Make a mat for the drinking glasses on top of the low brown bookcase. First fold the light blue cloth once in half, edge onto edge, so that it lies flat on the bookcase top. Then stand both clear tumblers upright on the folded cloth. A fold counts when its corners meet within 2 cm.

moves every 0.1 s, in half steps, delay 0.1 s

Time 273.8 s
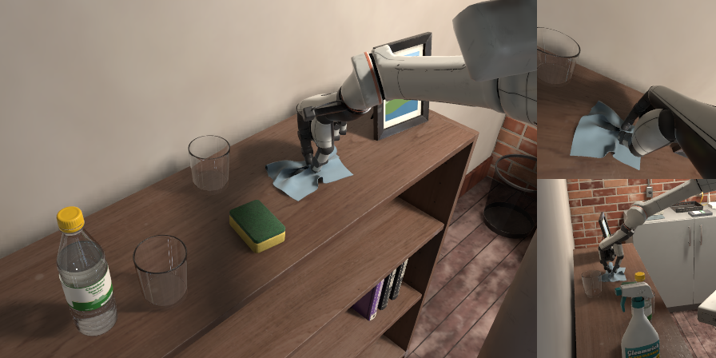C539 R531665476500600500460500592000t522557674i523578676m509563595r486559584l469558576e593567360

Rt500509497i501492497r500501496
Rt500507498i501493498m500501497r500501497l500501498
R503508497t501512496i502488496
Rt501513496i502487496m500500498l500501499
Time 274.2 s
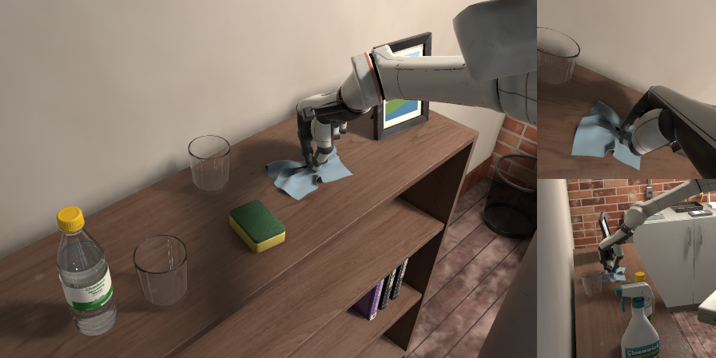C539 R531665476500600500460500592000t522557675i523578676m510564590r486560580l469559573e593567360

Rt501514495i502487495
Ri502487495r499501499
R503510497t501515495i502486495
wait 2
R502500499500500500500
R503498497
R503496497
R504492499
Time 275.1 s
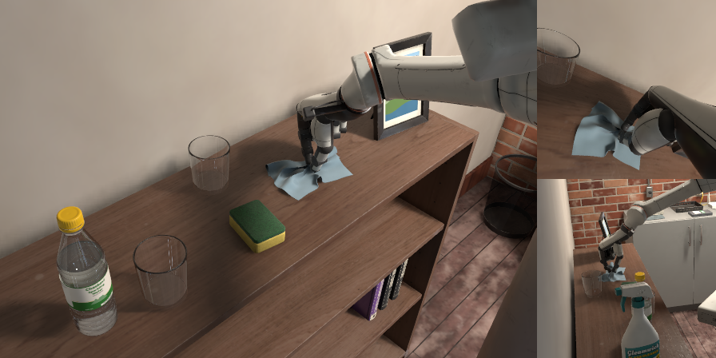C539 R531665476500600500460500592000t522557675i523578677m510564589r485561580l468560573e593567360

R503488500
R502486499
R502486499
R502488499t501515495
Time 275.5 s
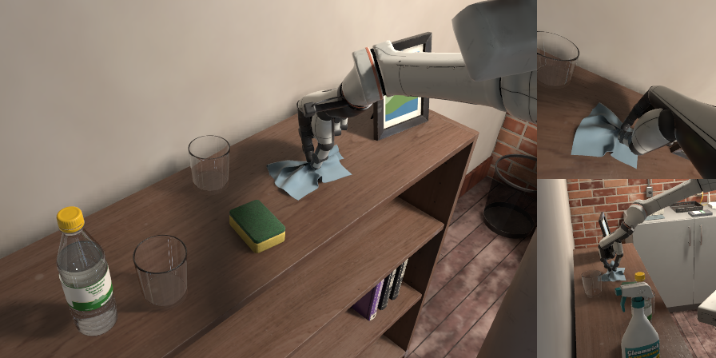C539 R531663476500600500460500592000t522557675i523578677m510564589r485561580l468560573e593567360

hold
R502496499
Ri503485494
Rt501515494
R502498499
R500490503500502500500
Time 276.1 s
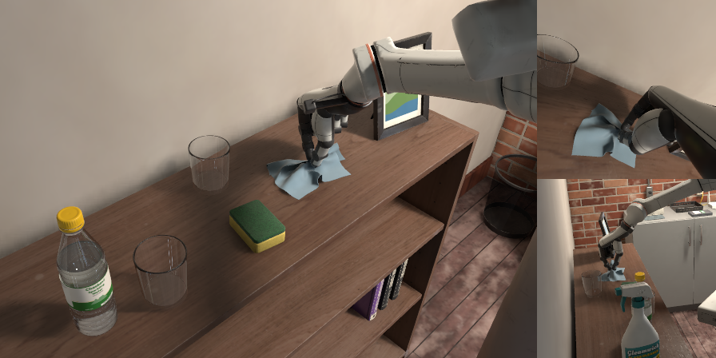C539 R531662476500600500460500592000t523557675i524578677m510564589r485561580l468560573e593567359

R498484507500504500500
R496480511500504500500
R495478515500504500500
R495480518500506500500
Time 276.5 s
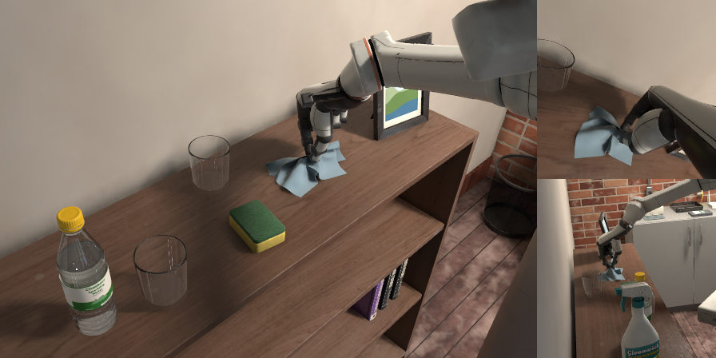C539 R530658478500600500462500593000t523557675i524578677m510564589r485561580l468560573e593567361

R494486521500506500500
R494490521500506500500
R496492517
R499494508501502502500
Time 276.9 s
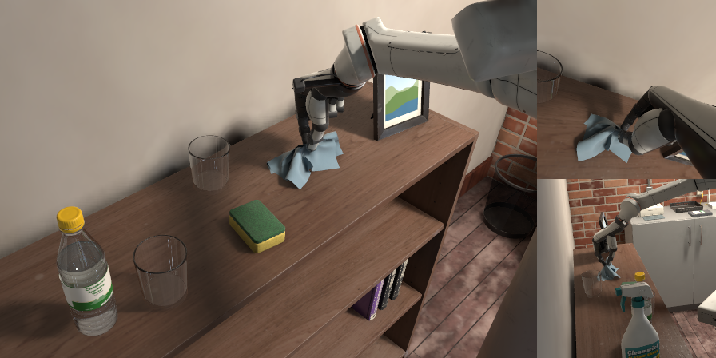C539 R529656483500600499466501594000t523557675i524578677m510564589r485561580l468560573e591568364

R501496502
hold
hold
hold
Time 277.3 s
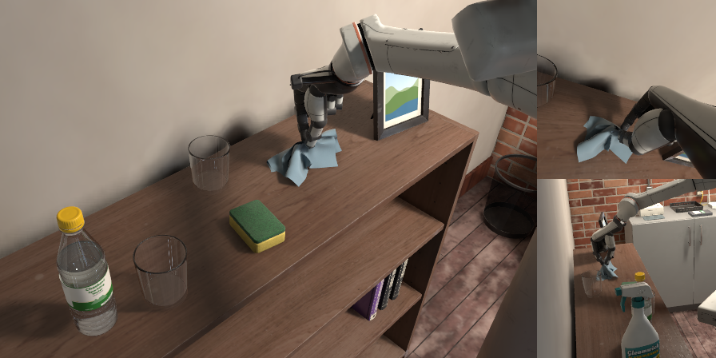C539 R529655484500600500467500594000t523557675i524578677m510564589r485561580l468560573e591568365

hold
R503498497
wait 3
R500498506500504500500
R496500511500508500500
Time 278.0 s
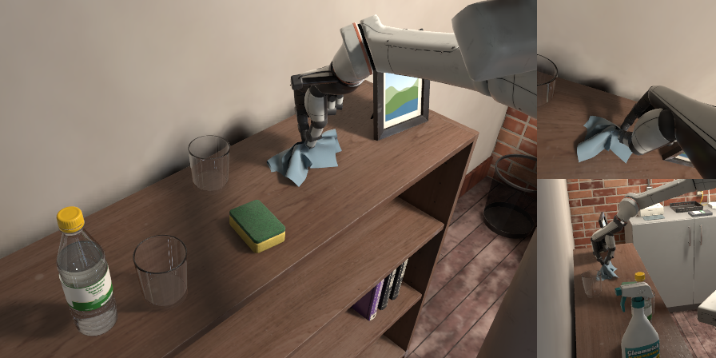C539 R529655484500600500468500595000t523557675i524578677m510564589r485561580l468560573e590568365

R492502518500510500500
R490504522502512499500
R493506522502512499500
R493510519500510500500
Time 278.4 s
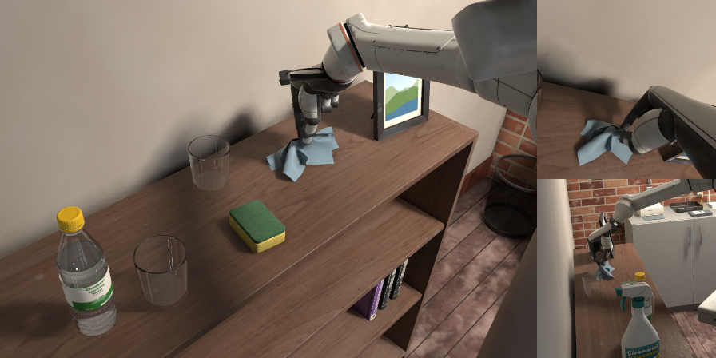C539 R526657489500600500476500597000t523557675i524578677m510564589r485561580l468560573e587569369

R495512518500510500500
R495514515502508499500
R495512512503506500500
R496510511501506502500
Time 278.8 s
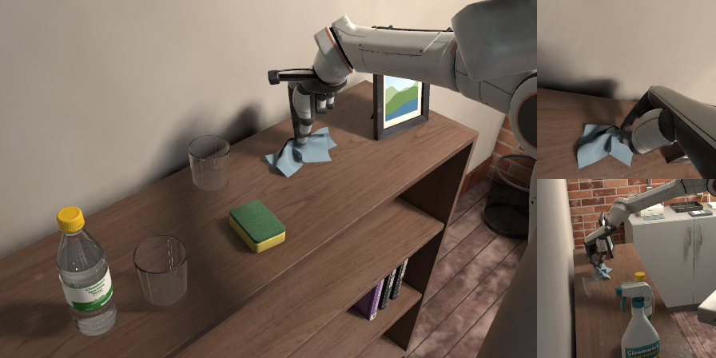C539 R525660493501600500482500598000t522557675i524578677m510564589r485561580l468560573e585571374

hold
R503500500
hold
hold
R502500499496500498500
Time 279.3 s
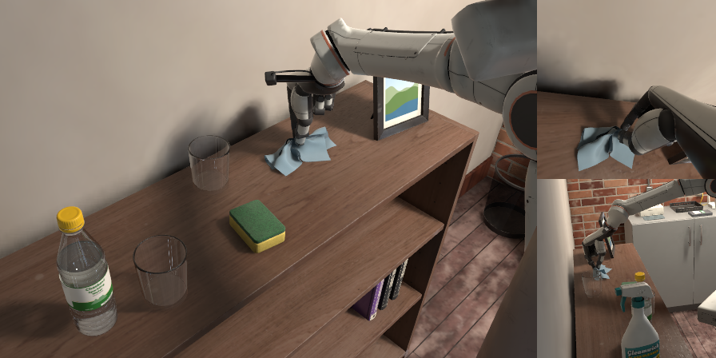C539 R525661494500600500484500599000t522557675i524578677m510564589r485561580l468560573e584571374

R500500503490500498500
R500500506485498498500
R500500506483498496500
R500502506482498497500
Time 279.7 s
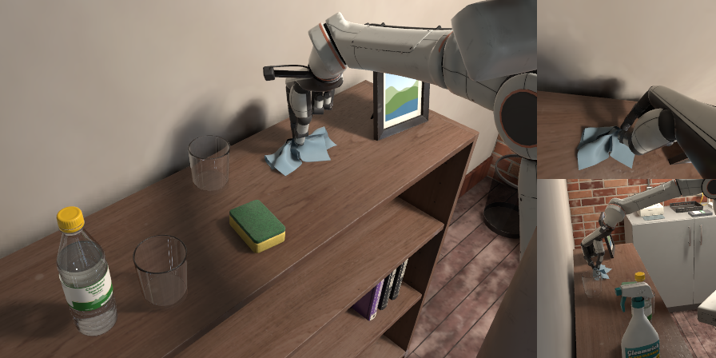C539 R524661494502600491483509598000t522557675i524578677m510564589r485561580l468560573e582574380

R499502508482498497500
R499502508482498497500
R500502506482498497500
R500502506482498497500
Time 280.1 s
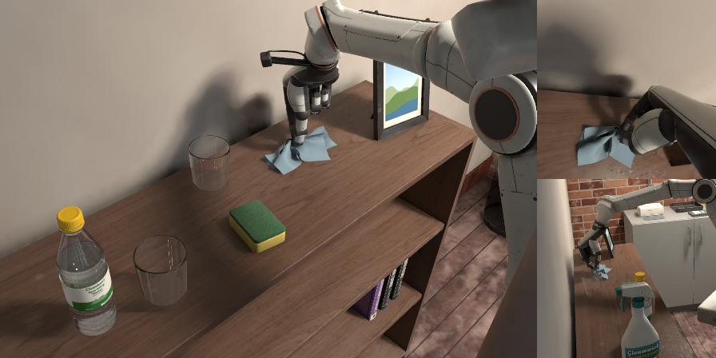C539 R524662495504598479483521596000t522557675i524578677m510564589r485561580l468560573e579577387

R500502506482498497500
R500504506483498496500
R500502503487498498500
hold
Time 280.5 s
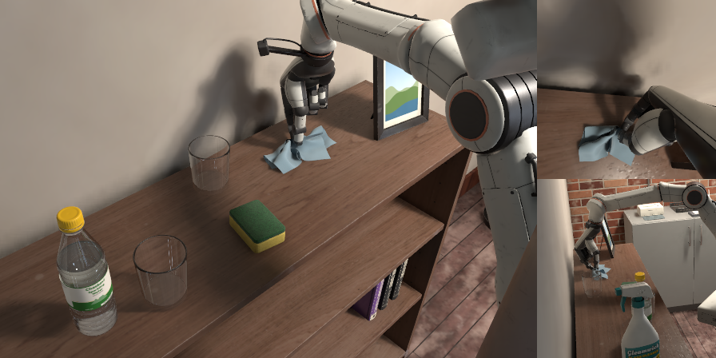C539 R523663496507593465482536592000t522557675i524578677m510564589r485561580l468560573e575585397

hold
hold
hold
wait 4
Rt501515495
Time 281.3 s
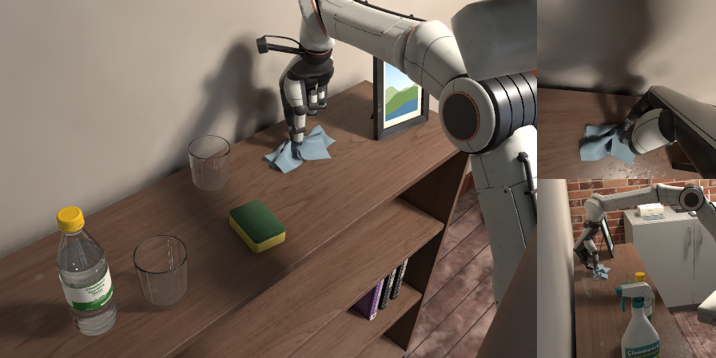C539 R523663496507593464481537591000t522557675i524578677m510564589r485561580l468560573e575585397

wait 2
R501496502t501513495i502487495m500500501r500500501
R503494503t500502498i500496498m500497505r500498506l501499502
R503494503t499490501i498507501m499500508r501496512l501498506
R501492502t499486502i498511502m499499509r500498507l501497507
R501492502t499486502i498512502m499500507
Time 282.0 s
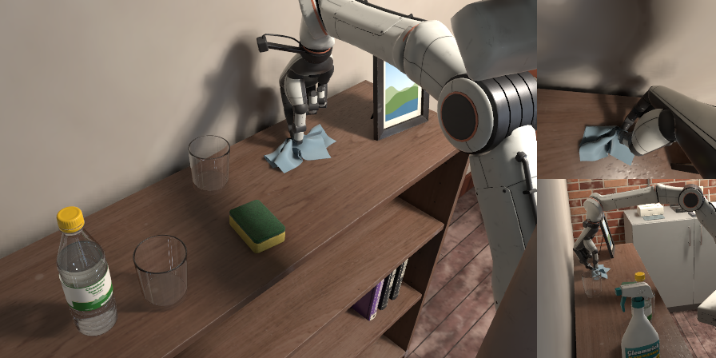C539 R523662497507593464481537591000t522553675i523581677m509562595r486558588l469558577e575586398

R500490500t500493501i499506501m500500503r500500503
R502484499m500500503r500500503l501500502
R502474499m500500503r500500503l501500502
R506466500501498502500t500501500m500500503r500500502l500500502
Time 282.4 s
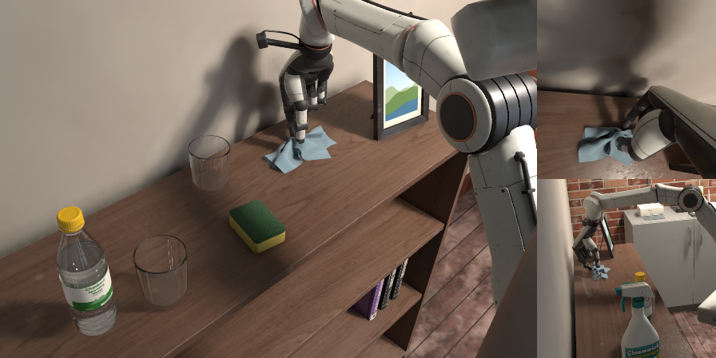C539 R523660498507593464481537591011t521543677i522589679m509562601r486558592l469556581e575586398

R511464498504494502500m500500503r500499502l500500503
R523468493511486504500
R533472489517478507500m500500502
R539476490519474510500m499500501l501499501
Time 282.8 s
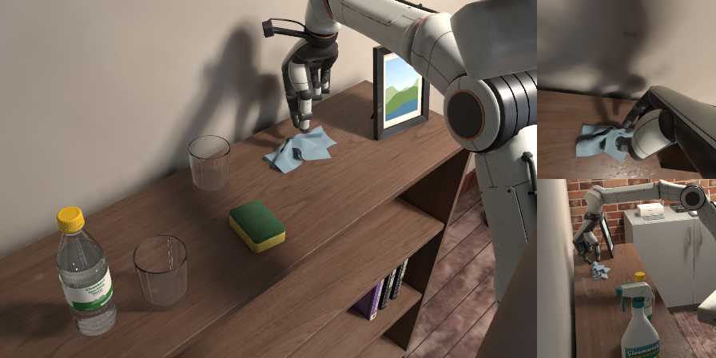C539 R526654498508594468476533591011t521544677i522590679m509562605r486557594l469556584e577583395

R539476490521474508500
R539478490521476508500
R539478490519476510500i500500499
R533482489515480508500
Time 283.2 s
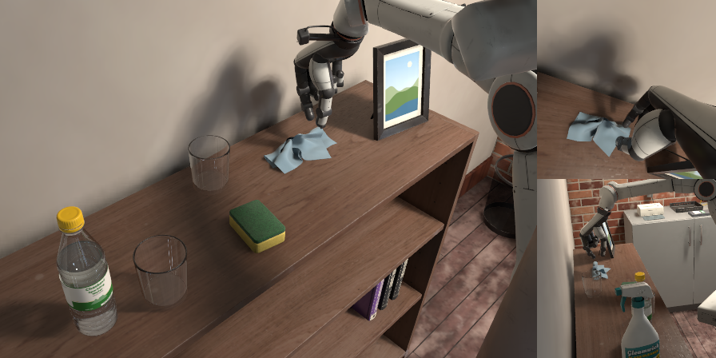C539 R534649497507599486454515588010t521544677i522590679m508562605r486557594l470555585e587573381

R525486492511486506500i501500500
R514490495505492503500m499500500
hold
R502500499500500500500
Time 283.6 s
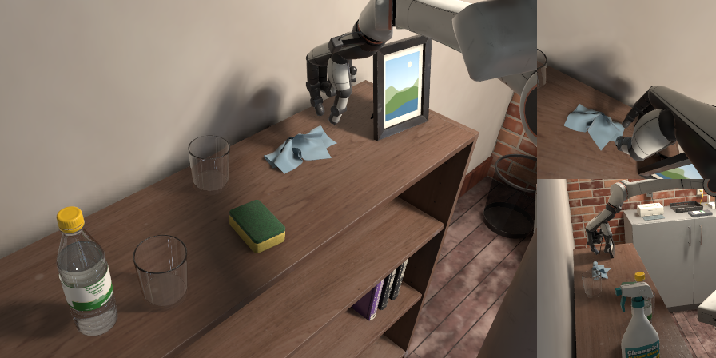C539 R538646496504600494445507584010t521544677i523589678m508562606r486557594l470555585e590571377

hold
Rm499500500
R503498497500502500500t500497500i500503500
R505500496500510500500t500494500i500506500
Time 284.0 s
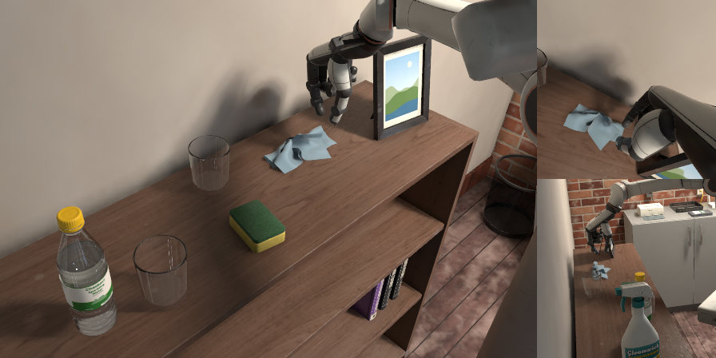C539 R539647496504600494446507584011t521544677i523589678m507562606r486557594l470555585e590571377

R505502496501520502500
R507504496503526500500i500505500
R507504496504530499500i501502500
R507506496506534500500m499500500
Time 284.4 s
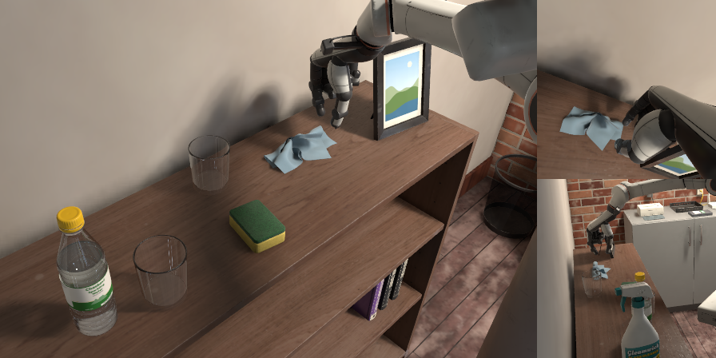C539 R539648496503600494460506591019t521538677i524594678m507562606r486557594l470555585e590571375

R507508496504534502500i501501500
R509508495503534500500i501501500
R510506496502534499500
R507506496504534499500
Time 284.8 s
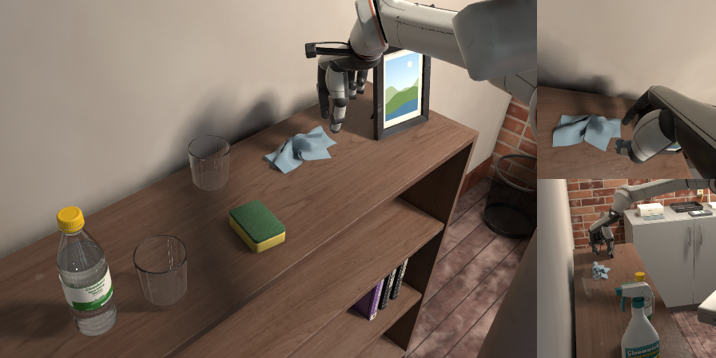C539 R541650495500600496488504599019t521538677i526595678m506562606r486557594l470555585e589570371

R507510496504534499500
R507514496503532500500
R509518498502528499500
R506530498502518499500
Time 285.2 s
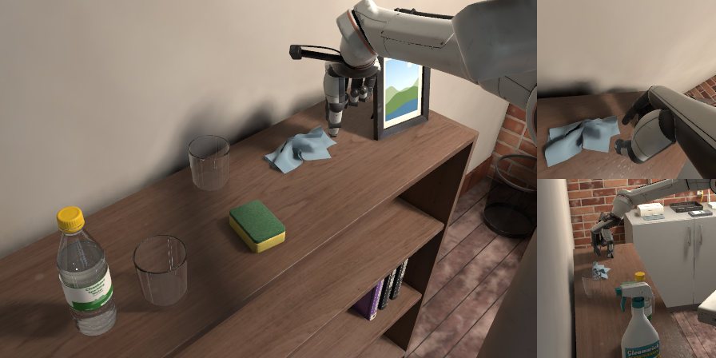C539 R542653495499600499513501599019t521538677i526595678m506562606r486557594l470555585e588570371

R503540497502508499500
R503540497
R503530497m499500499
R502516499
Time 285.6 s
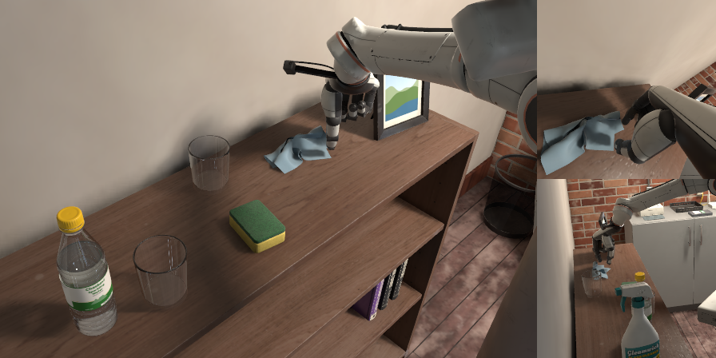C539 R542662495500600499516501599019t521538677i526595678m506562606r486557594l470555585e587570372

R502504499
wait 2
Ri501500500
R503502497500502500500
R503504497
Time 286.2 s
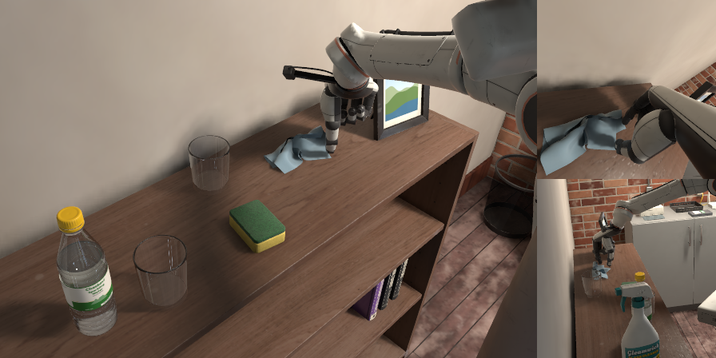C539 R542663495500600499516501599019t521538677i527595678m505562605r486557594l470555585e587570373

R502506499
R502506499
R502506499
R503504497
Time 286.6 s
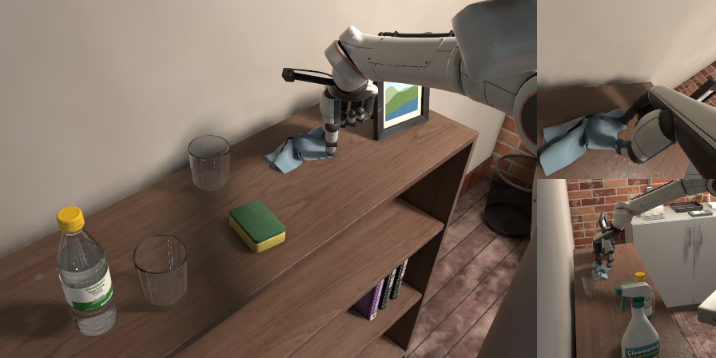C539 R542664495500600499517501599019t521538677i527595678m505562605r486557594l470555585e586571373

R503504497i498500500
R503504497m501500500
R503498497i495502500
Rt501503499i497500499m502500500
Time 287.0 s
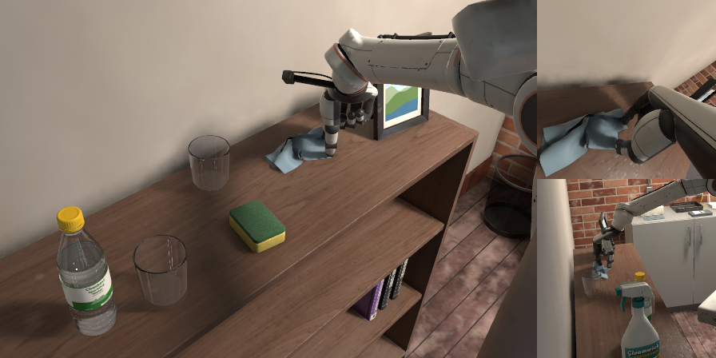C539 R542665495500600500517500599019t521538677i526594678m505562605r486557594l470555585e586571373

Rt501509498i499494498m501500497r500501497l500501497
R502498499t501514497i500488497m501500495r500500496l501500496
Rt501513497i500489497r500500496l501501496
Rm501500496r500500496l501501496
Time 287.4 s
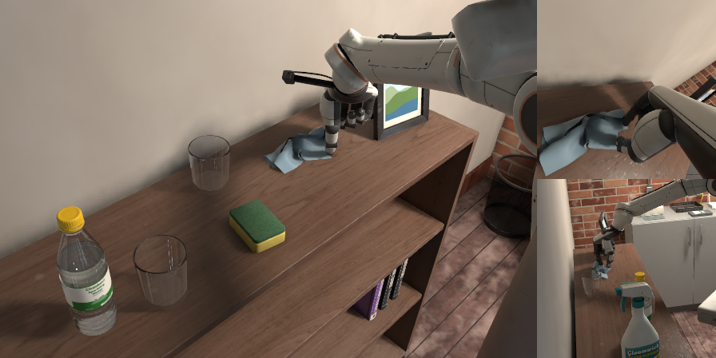C539 R542665495500600499517501599009t522546675i524590676m507562602r486557591l470556582e586571373

Rt499487503i498509503m500500503r500500503l500500503
Ri497511504m501500503r500500503l500500502
R502494499
R503490497t500495501i499504501m501500503r500500502l500500502
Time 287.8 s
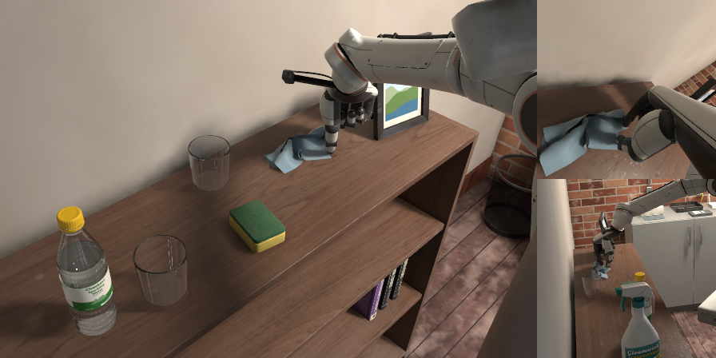C539 R542665495500600499517501599016t521540676i522593678m508562602r486557592l470556582e586571373

R503490497t500495500i499505500m500500503
R502490499
R502494499
hold
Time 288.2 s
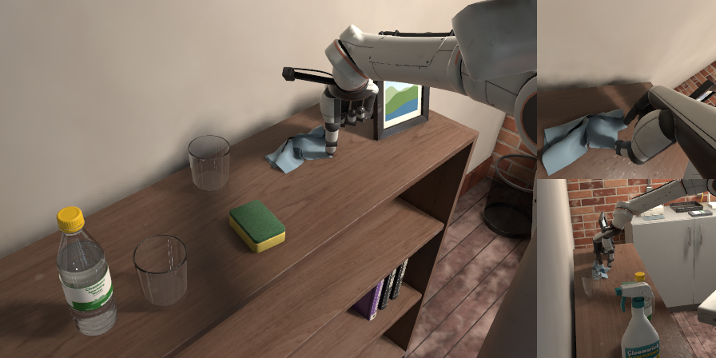C539 R542663495500600499517501599024t521535677i521599678m509562605r486557594l470556584e586571373

hold
Rt500502500i500497500
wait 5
R502498499
R502500499
R500502500
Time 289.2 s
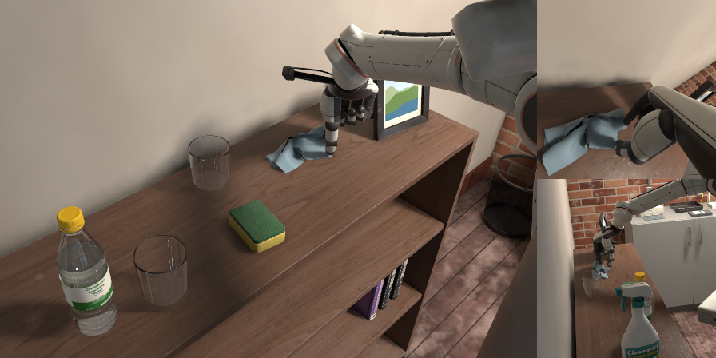C539 R542663495500600499517501599022t521536677i522597679m509562605r486557594l470556584e586571373

R502502499
R502502499502500499500
R503502497
R500504497500500500500
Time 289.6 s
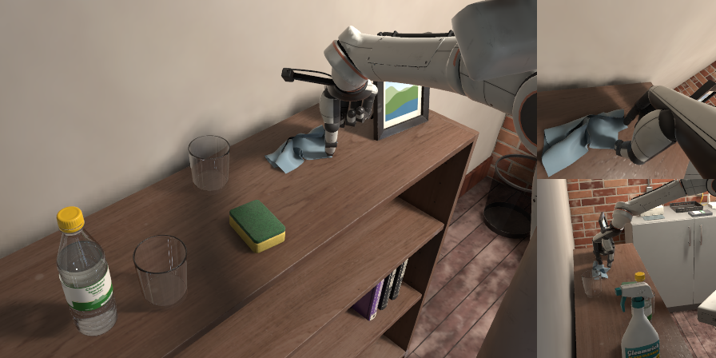C539 R542664495500600500517500599022t521536677i522597679m509562605r486557594l470556584e586571373

R502504499
R502504499
R503498497
hold
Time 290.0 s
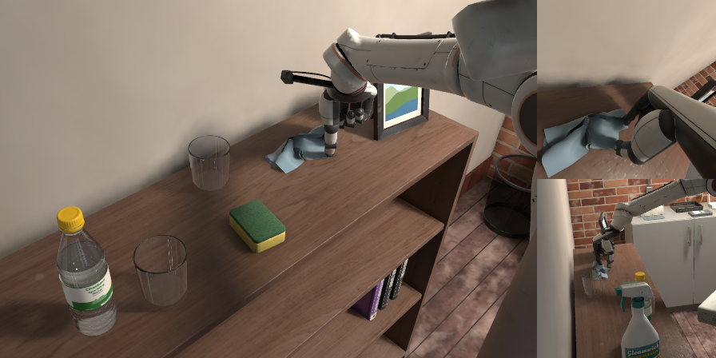C539 R542665496500600500517500599022t521536677i522596678m509562605r486557594l470556584e586571374

Ri500500499
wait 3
R502498499
R499502498
R499504498
R499508498i499502501
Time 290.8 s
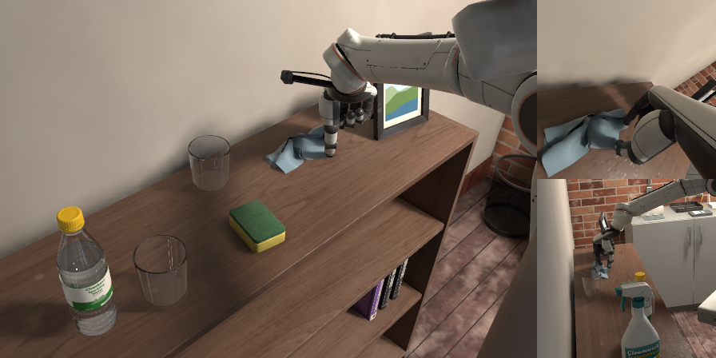C539 R542665495500600500517500599022t521536677i522596677m509562605r486557594l470556584e586571374

Rt501504499i500498500m500500499r500500499
Rt502508499i501495499m500500496r500500496l501500497
Rt502509499i501494499m500500495l501501496
Rt500502500i500498500m500500495r500500496
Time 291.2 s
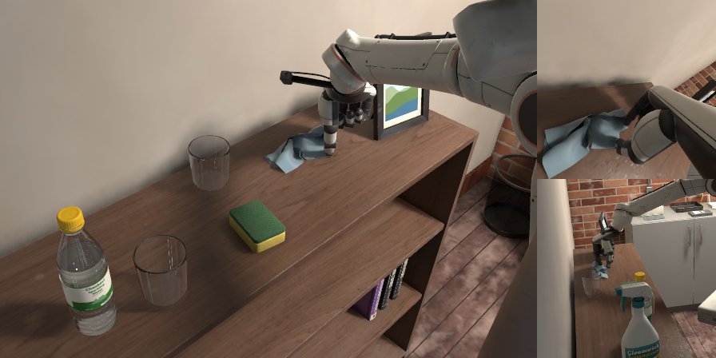C539 R542665496500600500517500599015t521541676i522592677m509562602r486557591l470556582e586571374

Rm500500495r500500496l500501497
Rr500501497l500500497
Ri499503501m500500499l500500499
Rt501502500i500501500m500500502r499501501l500499501
R506508498t501506499i500497499m500500501r499501500l501500500
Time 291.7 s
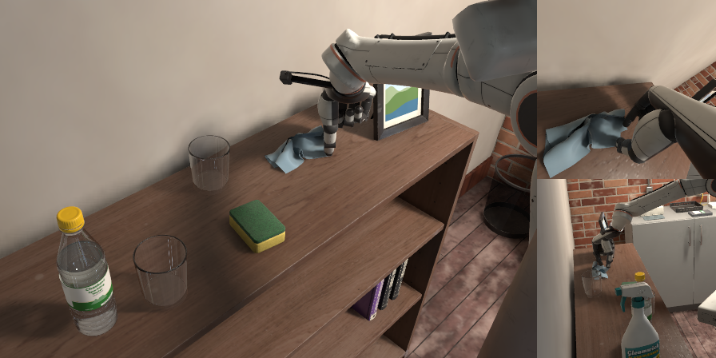C539 R542665496500600500517500599014t521541676i522591677m509562598r486558587l470557579e586571374

R507508496t502511498i501492498m500501497r500501497l500501497
R509508495t501513497i501490498m500500496l501501497
R509506495i501492498m500500496r500501496l501501497
R507504496t500507498i500494499m500500496r499501496l500501497
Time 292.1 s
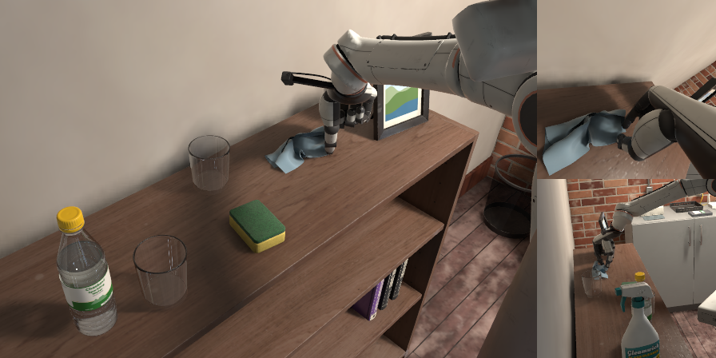C539 R543666495500600499517501599000t523553673i523582675m509562594r486558584l470558576e586571373

R507504496t500504499m500501496l500501497
R507504496i500497500r500501497l500501497
R509506495t500503500i500497500m500502498r500502498
R509506495t500503500
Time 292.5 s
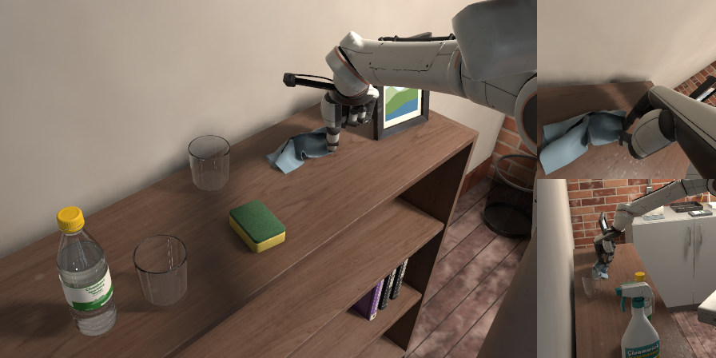C539 R543666495500600500517500599000t523557673i524578674m509563590r486560580l469559573e587570373

R508506493t500503500i500498500m500501499
R508508493t500503500i500497500
R509508495t500503500
R510508494i501496499
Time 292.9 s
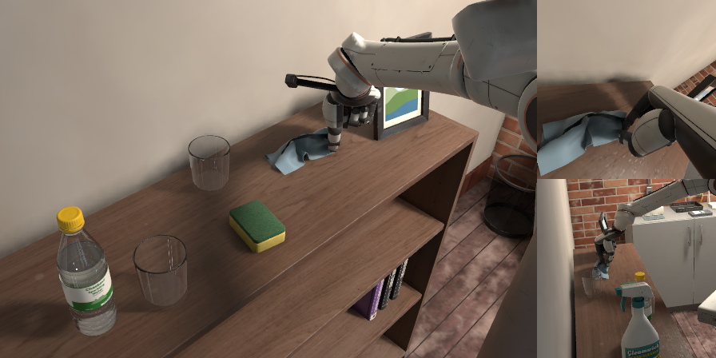C539 R544666494500600500517500599000t523559673i524576675m510564589r486561580l469559572e587570372

R510510494t500504499
R510508494i501496499
R510508494
R510508494
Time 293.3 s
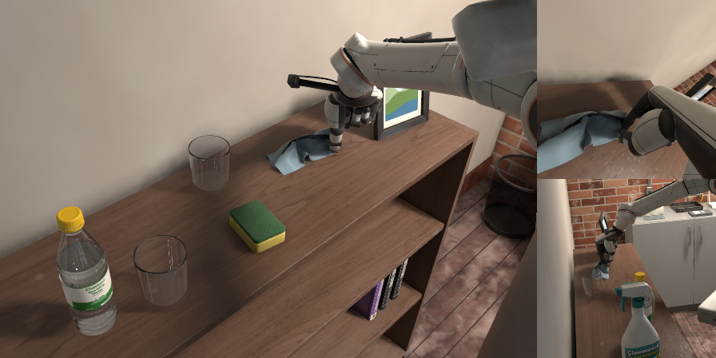C539 R545666494500600500517500599000t524559673i524576675m510564589r486561580l469559572e588570371

R510508494i500495499
R510508494t499505499
hold
R506510495i501495498
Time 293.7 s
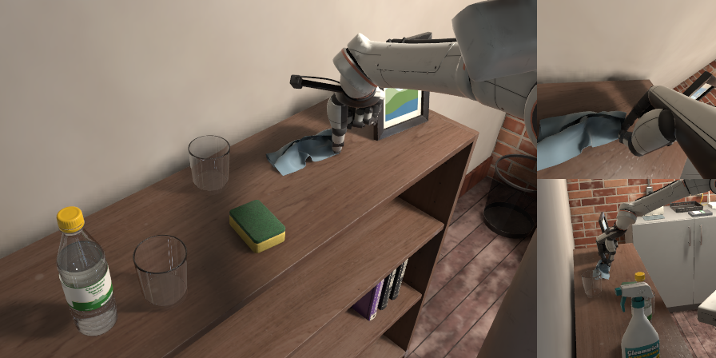C539 R546665493500600500517500599000t523559674i524575675m510564589r486561580l469559572e588570371

Rt500506498i501494498
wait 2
R503500497i500495498
R505502496t499499500i499500500m500500503r500499502l501498503
R505502496t499491502i499508502m499498511r500497509l501497508
R505498496t498487503i498511503m499498510r500497512
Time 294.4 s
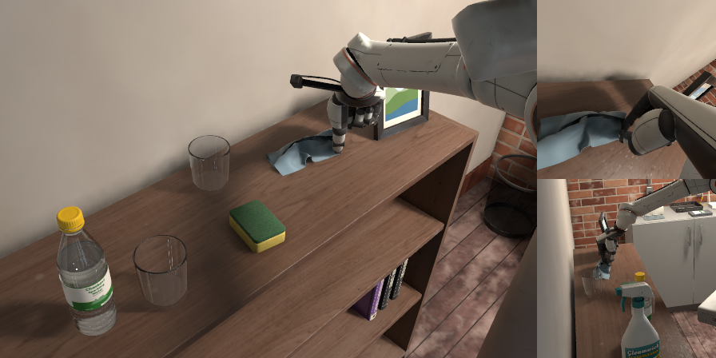C539 R546665493500600500517500599000t523558674i524576675m510564591r486560581l469558574e588570370

Rt499488503i498512503
R504496499t499491502i498510502m500500503r500500506l500500502
R504488499t500494501i499508502m500500503r500500503l500500502
R503474500t500497500i499506501m500500503l500500502
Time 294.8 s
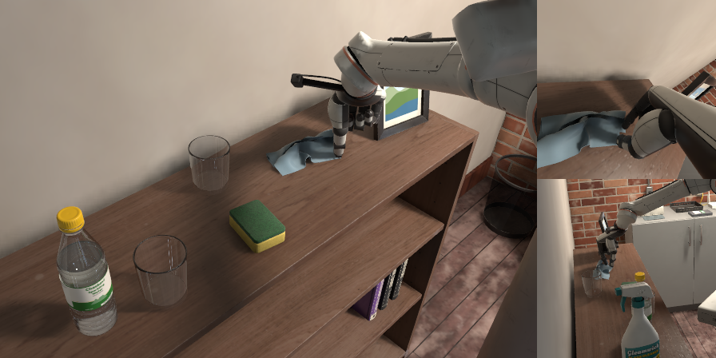C539 R547665493500600499517501599009t521545677i522588678m509562600r486557593l469556581e588570370

R500464500500494500500t500501500i500499500m500500503l500500502
R499462498500486500500i500497499m500500503l501500502
R492468497498478501500
R485478498497470500500
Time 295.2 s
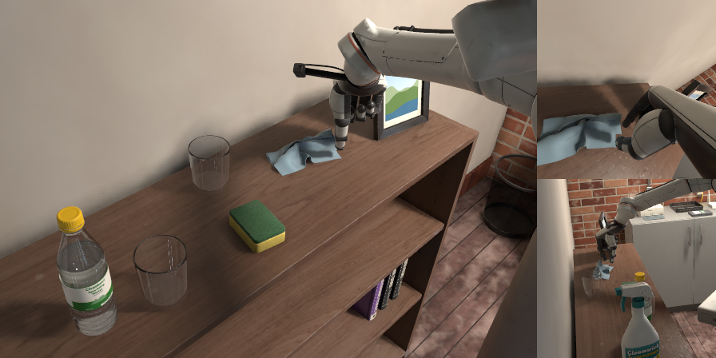C539 R546658493500600499510501600009t521545677i522588678m509562604r486557594l470556583e590569368

R482482497497468500500i500499500m500500501l500499501
R483482496498468501500
R483482496498466501500
R483482496498466501500
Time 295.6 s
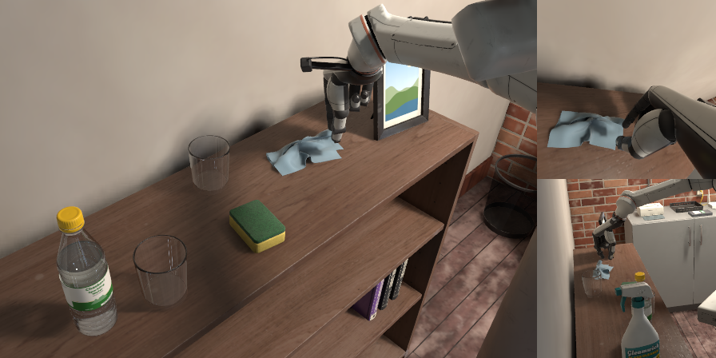C539 R542654492502600498485503599008t521545677i522587678m509562605r486557594l469555584e590569368

R483482496498468501500
R483484496497468503500
R486486496497472503500
R489488496498478501500
